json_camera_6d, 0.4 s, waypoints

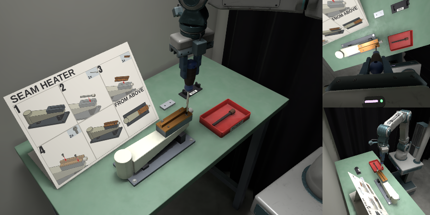R 81 -102 814, 1 75 66, 87 -33 36, 31. Camera 730, -1 -76 -66
{"arm": {"position": [0.081, -0.102, 0.814], "rotation": [-0.488, -0.573, 0.658, 0.873, -0.327, 0.363], "gripper": 0.031}}

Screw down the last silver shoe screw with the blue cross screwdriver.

{"arm": {"position": [0.079, -0.113, 0.802], "rotation": [-0.784, -0.406, 0.470, 0.621, -0.520, 0.587], "gripper": 0.021}}
